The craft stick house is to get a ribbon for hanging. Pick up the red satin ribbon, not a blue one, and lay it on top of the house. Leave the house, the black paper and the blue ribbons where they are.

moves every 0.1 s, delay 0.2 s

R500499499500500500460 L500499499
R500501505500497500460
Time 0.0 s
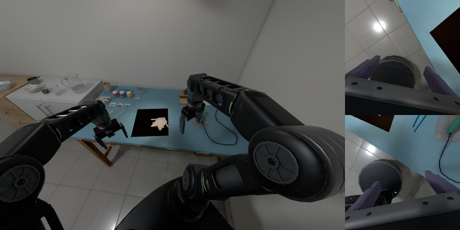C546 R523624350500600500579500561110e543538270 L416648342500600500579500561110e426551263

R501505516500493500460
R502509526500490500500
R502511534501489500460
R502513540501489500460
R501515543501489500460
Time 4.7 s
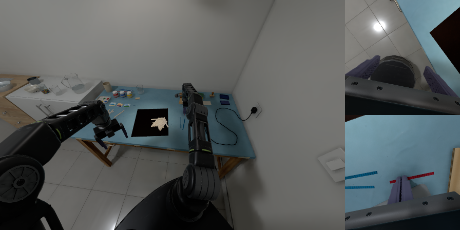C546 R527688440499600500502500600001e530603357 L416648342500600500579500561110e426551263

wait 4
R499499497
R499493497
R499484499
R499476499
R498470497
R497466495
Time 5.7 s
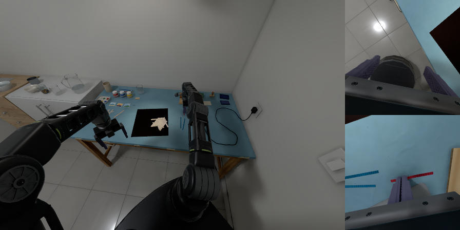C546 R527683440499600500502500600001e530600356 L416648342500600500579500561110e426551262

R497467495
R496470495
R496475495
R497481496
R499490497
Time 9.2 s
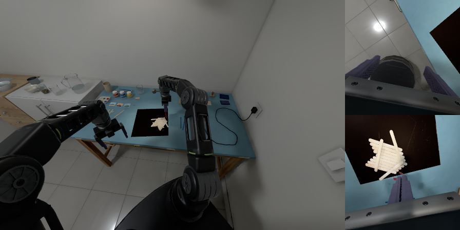C546 R481664419500600500499500600001e519573347 L416648342500600500579500561110e426551263

R490533473500499501500
R499531477
R502526482500499500500
R500521486
R499514490
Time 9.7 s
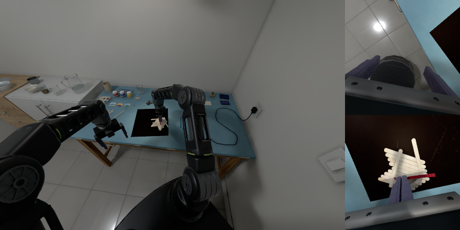C546 R475681406500600500497500600001e518572346 L416648342500600500579500561110e426551263

R500507493
R500502496
hold
hold
hold
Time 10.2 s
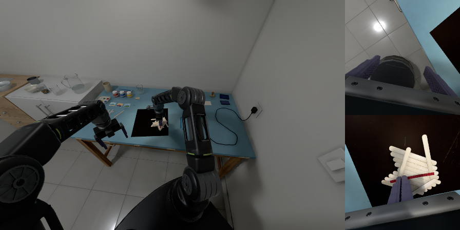C546 R475686403500600500497500600001e518572346 L416648342500600500579500561110e426551263

R500499499500500500515
hold
hold
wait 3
R500494499500500500540
R500487499500500500540
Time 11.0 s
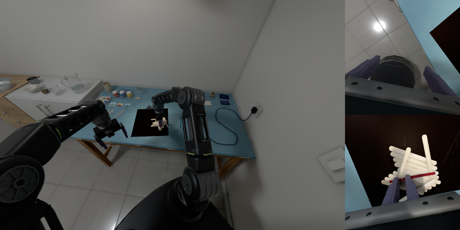C546 R475686403500600500497500600016e518572346 L416648342500600500579500561110e426551263

R500478499501500500535
R500470498
R500464499
R499462500
R498466500
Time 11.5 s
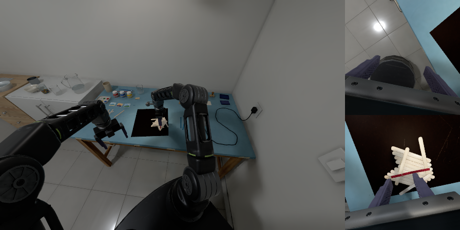C546 R475673403500600501497499600060e520566342 L416648342500600500579500561110e426551263

R499473499
R499482498
hold
R500498499
hold
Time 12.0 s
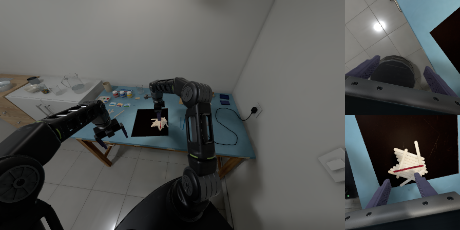C546 R474661403500600500497500600060e521562339 L416648342500600500579500561110e426551263

hold
hold
hold
hold
hold
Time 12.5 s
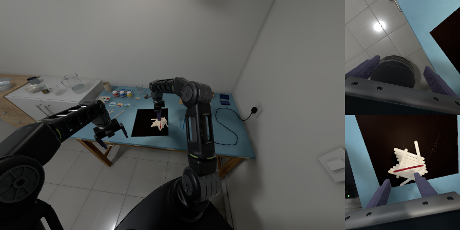C546 R475661404500600500497500600060e521562339 L416648342500600500579500561110e426551263

hold
hold
hold
hold
hold
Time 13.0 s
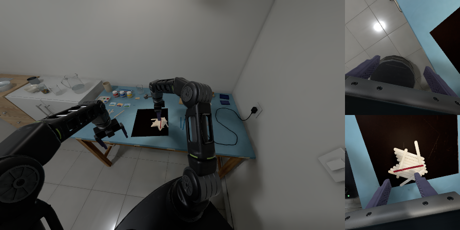C546 R475661404500600500497500600060e521562339 L416648342500600500579500561110e426551263

done
